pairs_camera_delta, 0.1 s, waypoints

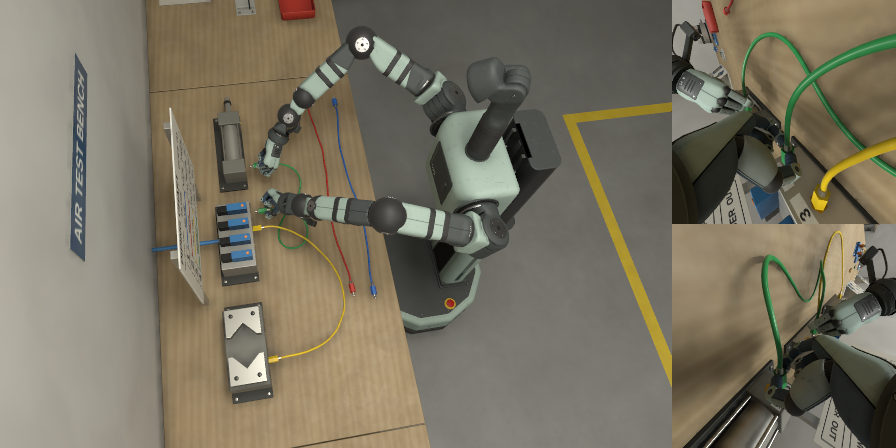R -244 -182 1665, -73 26 63, 15 96 -21, 5, tips 16 26 91, 17 49 91, 5 37 53, -8 36 47. L -220 -41 1613, -69 49 53, 17 83 -54, 5, tips 15 -26 90, 17 -49 92, 5 -38 52, -8 -36 47. Base. Camera 1522, 6 -40 -92

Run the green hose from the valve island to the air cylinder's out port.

R: position x=-3 y=+6 z=+11 rotation rx=-0.5 ry=-0.2 rz=+0.1 grip=-5 thumb thumb_x=+1 thumb_y=+10 thumb_z=-5 index index_x=+0 index_y=-9 index_z=-5 middle middle_x=+0 middle_y=+0 middle_z=+1 ring ring_x=+0 ring_y=-1 ring_z=+1 | L: position x=-3 y=+3 z=+8 rotation rx=+0.0 ry=-0.1 rz=+0.0 grip=-5 thumb thumb_x=+1 thumb_y=-10 thumb_z=-5 index index_x=+1 index_y=+9 index_z=-4 middle middle_x=+0 middle_y=+0 middle_z=+0 ring ring_x=+0 ring_y=+0 ring_z=+0 | base forward=+1 left=+0 turn_left=+0.0
